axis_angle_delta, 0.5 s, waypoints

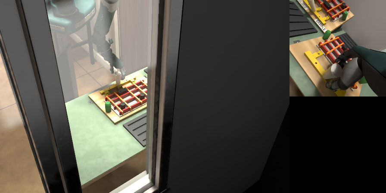R 373 -31 90, -5 8 -100, 97 -25 -7, 60, tips 15 9 124, 24 84 126, 7 84 125. Base. Camera 1104 -1374 1257, -29 69 -66, 92 39 1

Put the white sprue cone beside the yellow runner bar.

position: -2.2 -5.4 4.4; rotation: -0.06 0.92 -0.38 10.5; gripper: 6.0; thumb: 0.0 -0.1 0.0; index: 0.0 0.1 0.0; middle: 0.0 0.0 0.0
base: 0.0 0.0 0.0
